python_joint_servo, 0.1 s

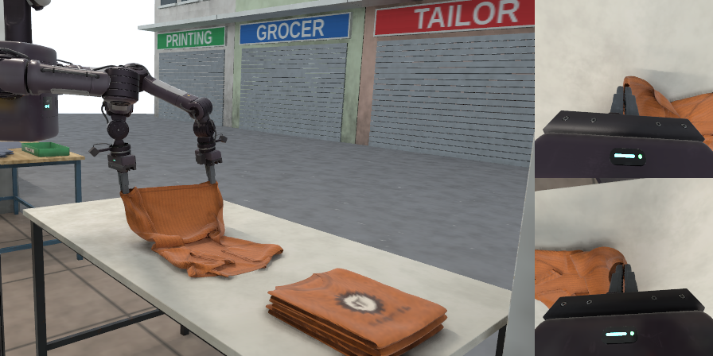R joints 88 -7 -103 97 -75 -10 158, 332 124 179, 9 7 -99, -58 81 0, 3. L joints 97 36 -122 66 -63 5 -22, 626 336 178, 16 12 -98, 58 -81 0, 2. Torso joints 837. Base. Camera 600 -1513 524, 13 98 -18, 99 -12 5
right.servo_j([1.540, -0.121, -1.793, 1.700, -1.315, -0.167, 2.765])
right.gripper.move(0.003)
left.servo_j([1.698, 0.632, -2.121, 1.155, -1.092, 0.090, -0.383])
left.gripper.move(0.002)
torso.move(0.837)
base.move(0.000, 0.000, 0.000)

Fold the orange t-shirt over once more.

right.servo_j([1.540, -0.115, -1.793, 1.704, -1.313, -0.167, 2.763])
right.gripper.move(0.000)
left.servo_j([1.697, 0.626, -2.121, 1.150, -1.094, 0.090, -0.381])
left.gripper.move(0.000)
base.move(-0.026, 0.037, 0.000)
